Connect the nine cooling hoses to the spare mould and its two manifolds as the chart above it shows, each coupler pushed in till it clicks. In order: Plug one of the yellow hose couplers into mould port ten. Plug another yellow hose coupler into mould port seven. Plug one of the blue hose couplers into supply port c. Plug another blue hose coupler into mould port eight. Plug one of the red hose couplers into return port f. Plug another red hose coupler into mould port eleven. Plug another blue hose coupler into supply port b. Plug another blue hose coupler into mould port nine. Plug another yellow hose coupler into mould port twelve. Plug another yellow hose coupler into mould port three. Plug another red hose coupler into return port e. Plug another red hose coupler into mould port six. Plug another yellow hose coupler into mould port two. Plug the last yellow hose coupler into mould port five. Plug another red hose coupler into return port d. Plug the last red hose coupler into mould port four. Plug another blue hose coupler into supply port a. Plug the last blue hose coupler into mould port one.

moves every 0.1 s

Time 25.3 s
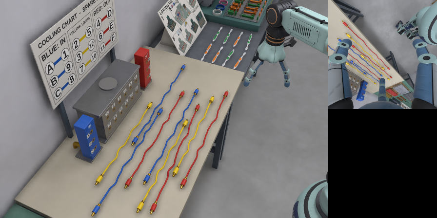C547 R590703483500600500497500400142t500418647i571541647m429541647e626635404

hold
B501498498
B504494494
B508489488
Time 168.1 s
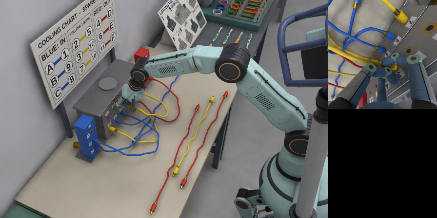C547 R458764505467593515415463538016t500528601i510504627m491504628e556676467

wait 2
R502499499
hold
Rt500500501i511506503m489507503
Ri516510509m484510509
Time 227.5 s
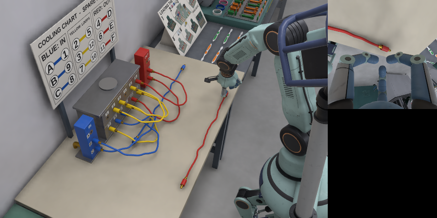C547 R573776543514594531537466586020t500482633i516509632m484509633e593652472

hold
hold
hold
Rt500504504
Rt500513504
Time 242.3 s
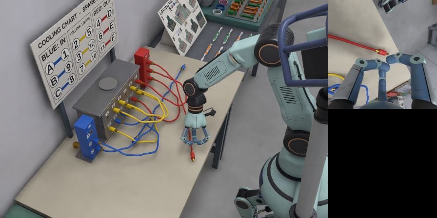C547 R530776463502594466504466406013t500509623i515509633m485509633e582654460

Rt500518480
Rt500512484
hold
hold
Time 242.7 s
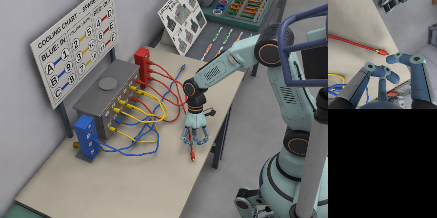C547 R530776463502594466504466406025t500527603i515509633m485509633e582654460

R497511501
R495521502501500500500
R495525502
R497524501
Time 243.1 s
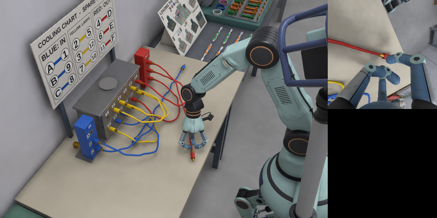C547 R528784464502594466504466406026t500528602i515509633m485509633e577657463

R499521501t500500499
R500517500
R500512500
R499508500
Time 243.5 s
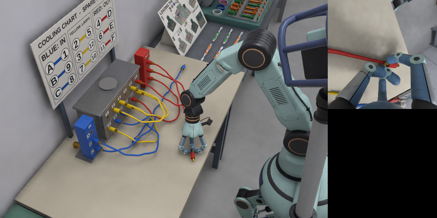C547 R528792464502594466504466406026t500528601i515509633m485509633e572661465

hold
R500501500t500500501
hold
Rt500500501
Ri491495502m509495502
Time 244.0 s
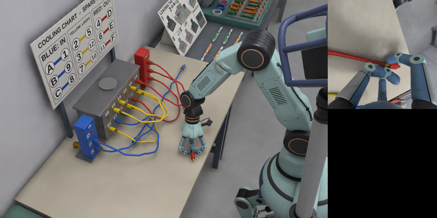C547 R528792464502594466504466406026t500528602i515509633m485509633e571661465

Ri489494498m511494498
Rt500500499i485492488m515492488
Ri486491487m515491487
Ri486494489m514494489
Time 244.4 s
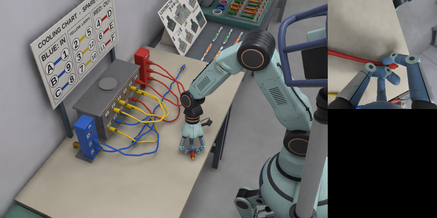C547 R528792464502594466504466406016t500528601i510501630m490501630e571661465

Ri487498493m514498493
Ri487500493
Rt500500501m513500493
hold
hold
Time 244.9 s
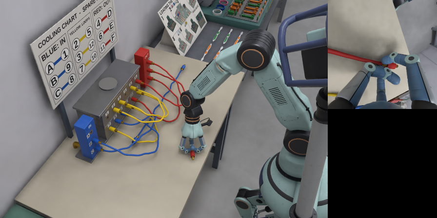C547 R528792464502594466504466406016t500528602i510500631m490500631e571661465

R502487502499500501500
R503473504497502501500
R502462508495506500500
R498455514493511500500
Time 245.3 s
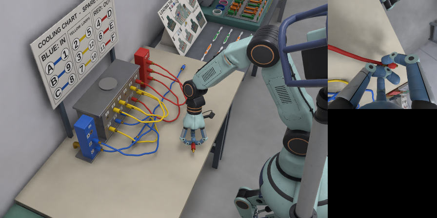C547 R528779467499592462498461408016t500528602i510500631m490500631e578657464

R492450518492516500500
R485449520492520501500
R479454521493523501500
R476462522494525502500
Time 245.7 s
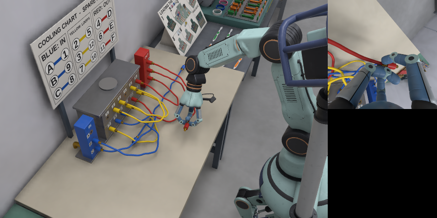C547 R521759475484588455471452417016t500528602i510500631m490500631e587652463

R475471522495527502500
R477478523496528502500
R478485521498527501500
R478489520500527501500
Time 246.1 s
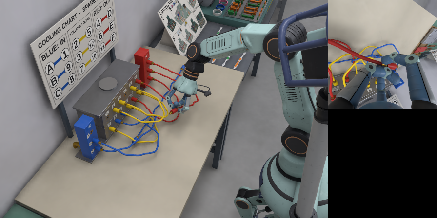C547 R510750485464585462441448438016t500528602i510500631m490500631e590651463

R479494518501527500500
R479498517501527500500
R479501518501527500500
R479502518501527499500
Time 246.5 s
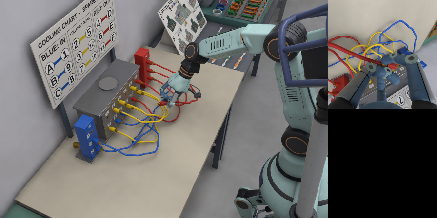C547 R500749493453586480421449467016t500528602i510500631m490500631e590651462

R479502519501527498500
R478502519501527498500
R477503520501528497500
R475504519500528496500
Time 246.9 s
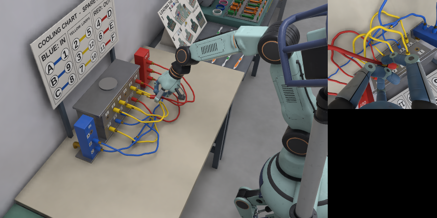C547 R490750502453588500412453501016t500528602i510500631m490500631e586653462

R471505518499527495500
R468508518499526494500
R466517518499521494500
R467526516499516494500
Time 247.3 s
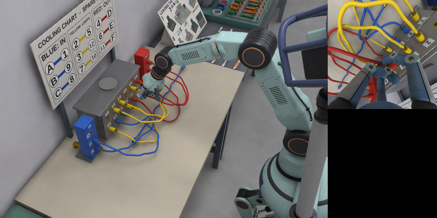C547 R476756510464592513413462532016t500528602i510500631m490501631e573661466

R476528512499510496500
R486524506
R495513502500501500500
R499503501
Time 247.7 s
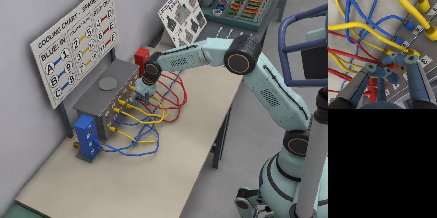C547 R471764513467593514415464538016t500528602i510500631m490501631e563670470

hold
hold
hold
hold
R496498500
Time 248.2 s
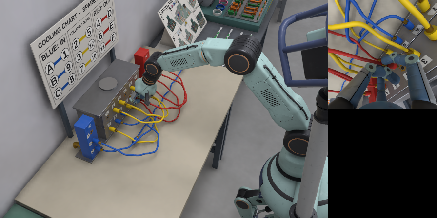C547 R471764513467593514415464538016t500528602i510500631m490501631e563670470

R493497500
R492497501
R493497502
hold
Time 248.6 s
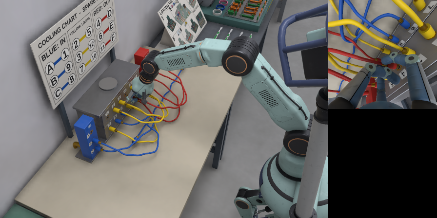C547 R468763513467593514415464538016t500528602i510500631m490501631e561671470

hold
hold
R499501500
R498501501
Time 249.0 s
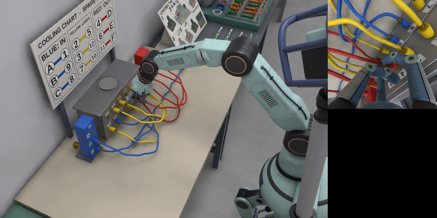C547 R467763513467593514415464538016t500528602i510500631m490501631e561672470

R498502503
R497503504
R497503504
R497502503
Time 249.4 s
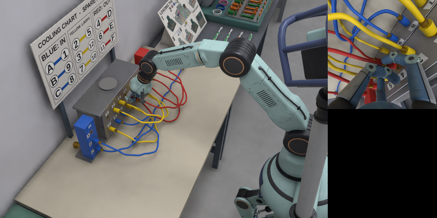C547 R466764515467593514415464538016t500528602i510500631m490501631e560673471

R497500502
R497499501
R496499501
R496499501
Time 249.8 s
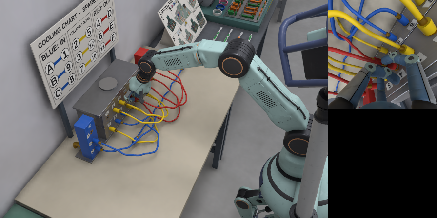C547 R465764515467593514415464538016t500528602i510500631m490500631e559674472

R496499501
R495499501
R494500501
R494500502
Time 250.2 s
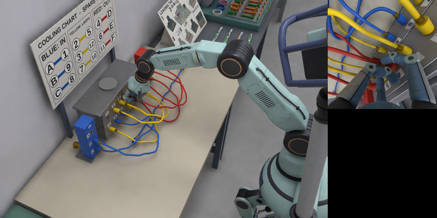C547 R463764515467593514415464538016t500528602i510499630m490499630e558675472

R493500503
R492500503
R491500503
R491500503
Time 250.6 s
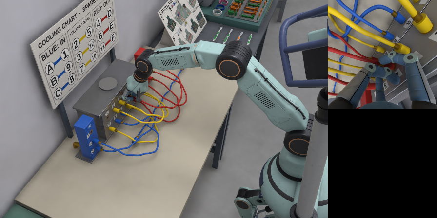C547 R462764516467593514415464538017t500528602i510496628m490496629e557677472

R499501501500500500500
hold
hold
R498500500
hold
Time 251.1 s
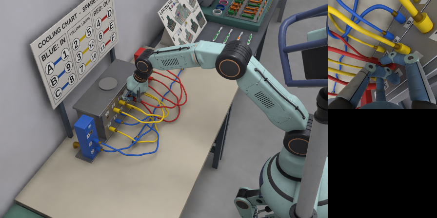C547 R462764516467593514415464538016t500528602i510498629m490498630e557677472

hold
R499500500
R504500498
R508501496
R507501496
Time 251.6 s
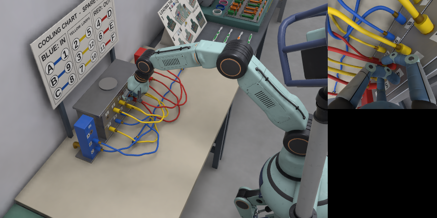C547 R463764516467593514415464538016t500528602i510501631m490500631e558675472

R504500497500500500500
hold
hold
Ri511506502m489506502
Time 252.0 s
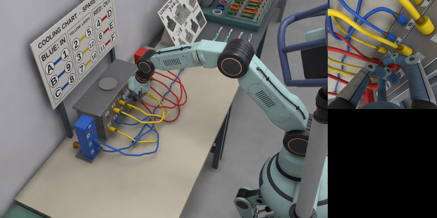C547 R464764515467593514415464538017t500528602i510504632m490504632e559675472

Ri517511509m483511509
Rt500500499i517512509m483512509
Ri510507507m491507507
Rt500500499i506503505m498502505
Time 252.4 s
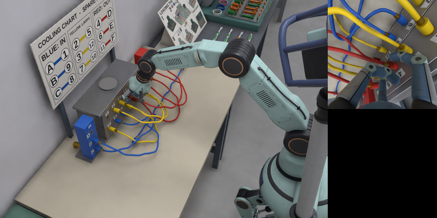C547 R464763515467593514415464538039t500528601i522514640m475515641e559674471

R499502500i503498505m504496504
Ri500495504m507493503
Rt500500501i499493503m509491500
Ri499492501m503497498
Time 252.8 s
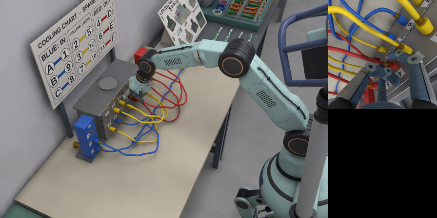C547 R464763515466593514415464538031t500528601i521511644m482508644e559674472

Rt500500501i500493499m499502498
Ri502496497m496504499
Ri506501497
R501498500t500489514i487497489m513494490
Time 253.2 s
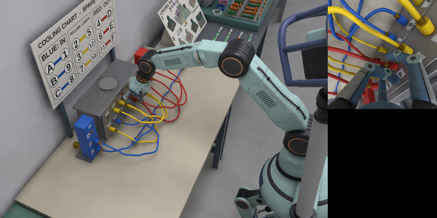C547 R464764515467593514415464538031t500528602i519506641m479511643e559674472

R507482503501501500500t500463528i495502488m505498489
R514465510501504500500t500461526i496502491
R525460523500510500500t500470516i503504497m497502497
R532464536500517499500t500483506i503502501
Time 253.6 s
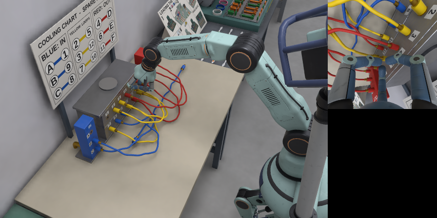C547 R471751520468593517418463544012t500491630i514508630m485508632e565668471

R536474543500521499500t500491504i502501502
R537483547500524499500
R536490550500526500500t500498500
R534494552500527500500t500500499
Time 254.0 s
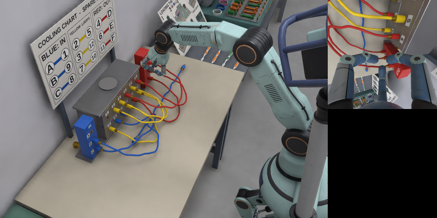C547 R488743544477593528442464573019t500482633i516509632m485508632e571666475

R533498552500527499500
R532500552500527499500
R532503552500528499500
R532507552500528499500
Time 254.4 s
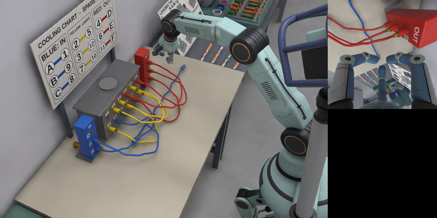C547 R503743567491594533476465591019t500482633i516509632m485508632e571671485

R532514553501528500500
R530521550501527500500
R526530544500526500500
R522539539500525500500
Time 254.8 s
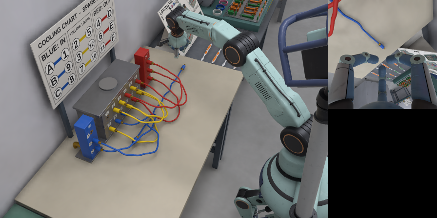C547 R514752586503594534511466593019t500482633i516509632m485508632e568685499

R517545529501521499500
R512547520501517499500
R508543511501512500500
R504535505501508500500
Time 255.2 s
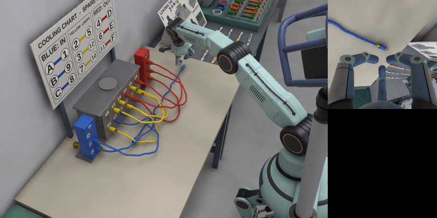C547 R521773596514594532536466587019t500482633i516509632m485508632e566702508

R501519501
hold
hold
hold
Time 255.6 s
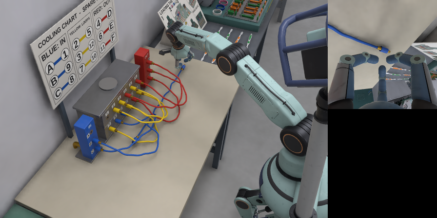C547 R521776596514594532537465586019t500482633i516509632m485508632e565704509

Rt500505504
Rt500514504
Rt500520495
Rt500524484
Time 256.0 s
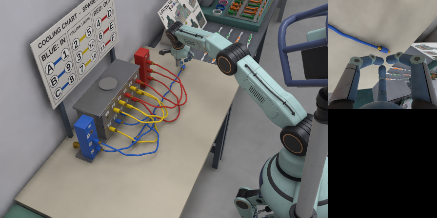C547 R521776596514594532537465586008t500498633i516509632m485508632e565704509

Rt500524481
Rt500521480
Rt500518480
hold
